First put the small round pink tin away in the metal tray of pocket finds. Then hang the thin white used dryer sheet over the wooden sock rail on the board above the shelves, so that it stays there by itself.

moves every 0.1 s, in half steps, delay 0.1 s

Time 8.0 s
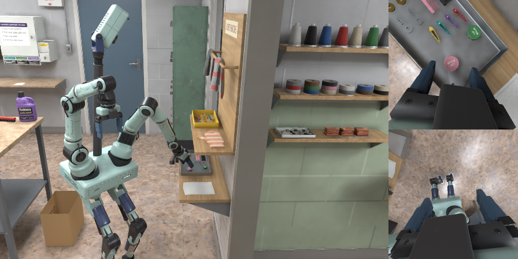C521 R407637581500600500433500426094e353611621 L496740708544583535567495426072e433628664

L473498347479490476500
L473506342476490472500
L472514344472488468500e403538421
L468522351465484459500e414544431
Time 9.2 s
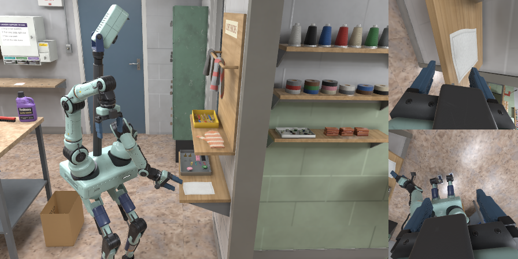C521 R407637581500600500433500426094e354612621 L481752657588545516547414480072e404657631

L521542499458474454500e489622461
L549536509467480463500e520604474
L568524517481488477500e540572487
L568512517490494488500e545544496
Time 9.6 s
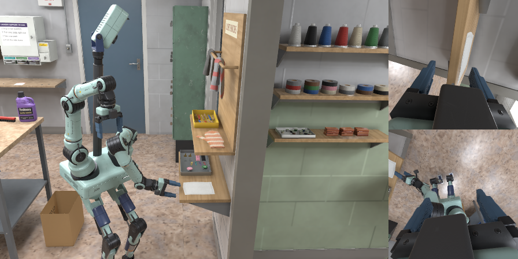C521 R407637581500600500433500426094e353612621 L485758657594529520529404502072e405675626

L550504512
hold
hold
hold
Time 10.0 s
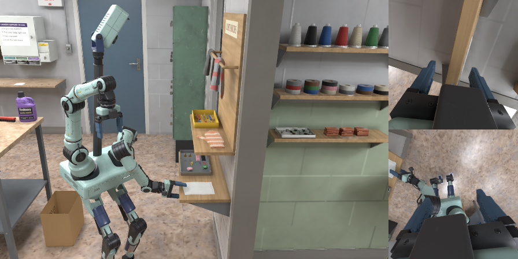C521 R407637581500600500433500426094e354612621 L492759659594526520526403505072e409677626

hold
L509512500
L518522500
L520528501
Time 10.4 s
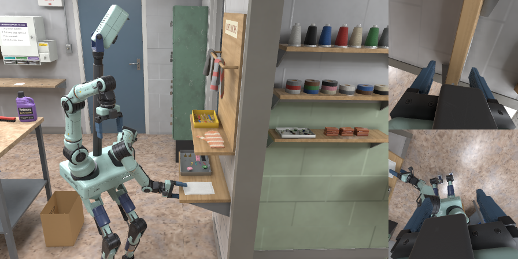C521 R407637581500600500433500426094e354612621 L494760659594526520526403505072e410679625

L515524501
L504518500
L494510499
L474506498
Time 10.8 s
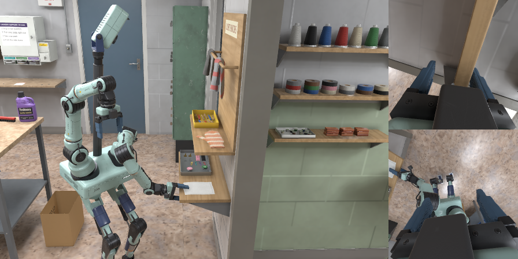C521 R407637581500600500433500426094e354612621 L495763659595525520525403505073e411682625

L459506497
L445506497
L443506498
L450506497
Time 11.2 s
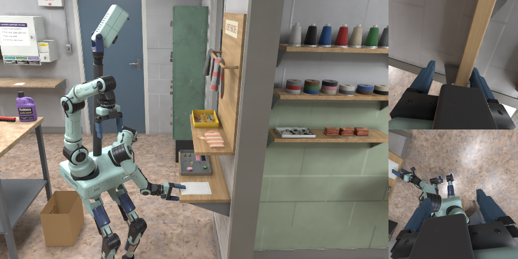C521 R407637581500600500433500426094e354612621 L488763659595525520524403505073e407681625

L462502499
L471484499
L475464501
L483448503
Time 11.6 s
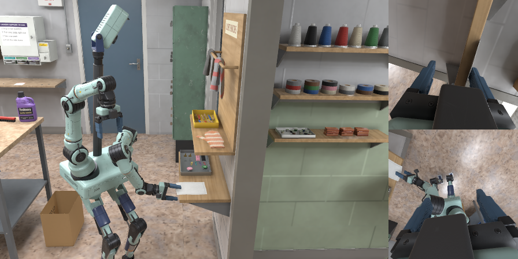C521 R407637581500600500433500426094e354612621 L483761659594526520525403505072e403678625

L490446502
L497460501
hold
hold
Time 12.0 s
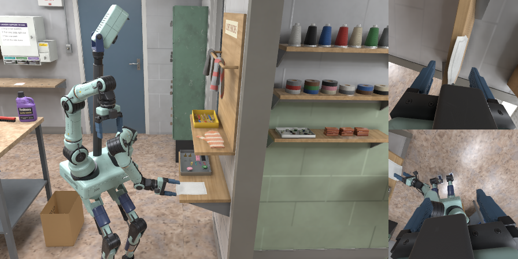C521 R407637581500600500433500426094e354612621 L482754659594526520526404505072e402670626

L500498500500500500460
L500500500500500500460
L500500500500500500460
L500500500500500500468
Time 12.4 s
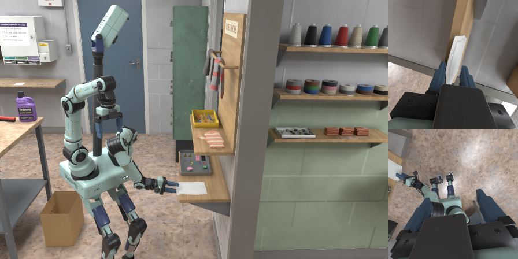C521 R407637581500600500433500426094e354612621 L482753659594526520526403505002e402670627

hold
hold
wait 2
L501466494500482500500
L500430487499464502500
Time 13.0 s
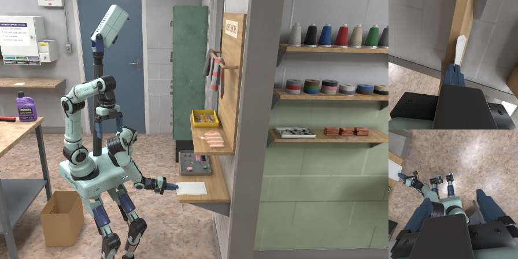C521 R407637581500600500433500426094e354612621 L482753659594526522526403505002e402669627

L497392476498454508500
L490374475497456519500e530334583
L484362469497476532500e525316618
L479356467495496545500e530310657
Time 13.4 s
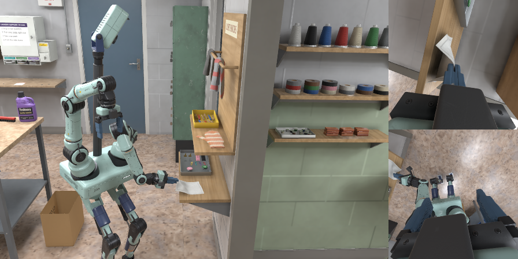C521 R407637581500600500433500426094e353612621 L480731653583536542534407514002e406644638

L473354466494512551500
L471356465492522554500
L472356468492530554500
L475346474491538549500
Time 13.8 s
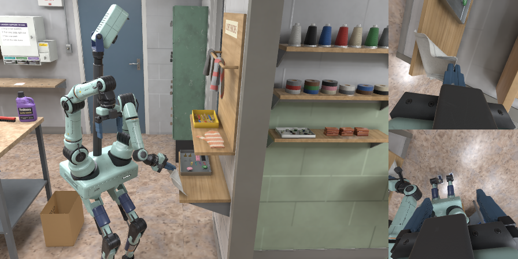C521 R407637581500600500433500426094e353611621 L476710648574559533558420513002e414617672

L479336485491544540500
L486328497492550525500
L495324511491556509500
L505322525488560492500
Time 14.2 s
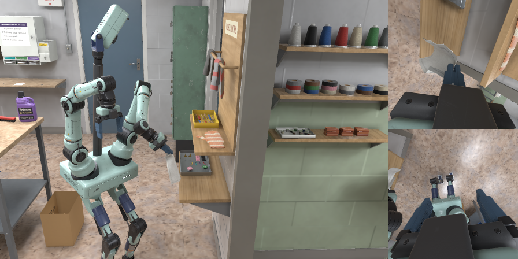C521 R407637581500600500433500426094e353611621 L473679647568573506573432496002e432615711

L511320539486564475500
L518318552482564460500
L521318560481562450500
L524314571481554445500e546614616
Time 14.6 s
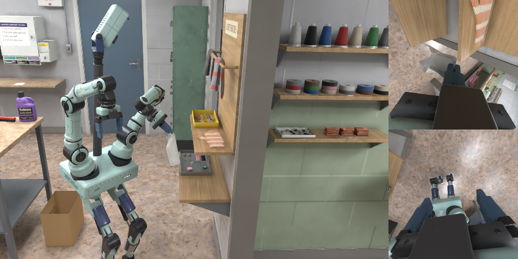C521 R407637581500600500433500426094e353611621 L475654653576561476558421481002e447632739

L525308578481544441500e532602591
L525304587481530441500e519580568
L526304594484518440500e504556549
L527304601484500443500e492528534
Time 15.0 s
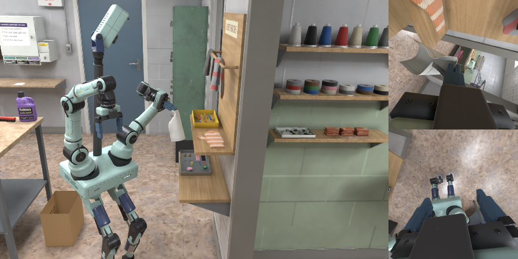C521 R407637581500600500433500426094e353611621 L479624666583533454527406480002e451646751

L529306607484486443500e481506524
L530306612482470443500e472486515
L530308617482460443500e466472510
L528308620480452443500e462464503
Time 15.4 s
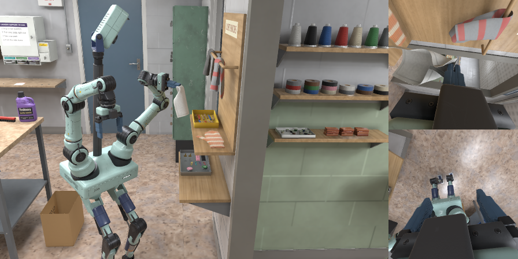C521 R407637581500600500433500426094e354612621 L484594683593503462499400490002e448646755

L526308621480448443500e462460499
L523310622480446443500e463458493
L520310623480446443500e468456484
L519312622479448444500e472454475
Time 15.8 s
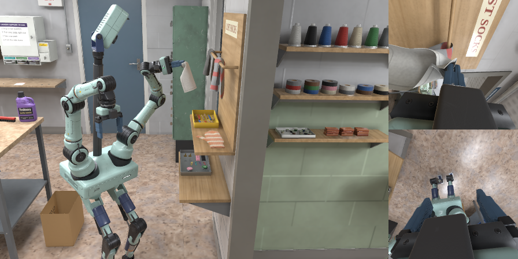C521 R407637581500600500433500426094e353611621 L489564703595472490471404497002e442640754

L520312618481450445500e475450465
L536324606483460449500e485450454
L561342587487472455500e495454444
L593376559491486464500e506460436
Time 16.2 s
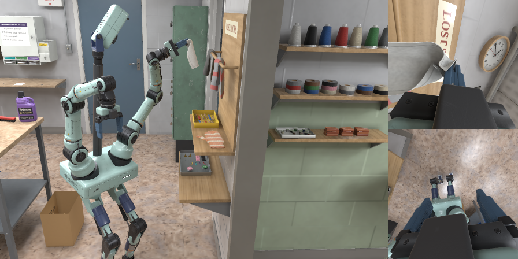C521 R407637581500600500433500426094e353611621 L496536721584448516448415497002e439632747

L621412535496500473500e514464429
L631446515e519470424
L629470507501506489500
L613496504502502496500
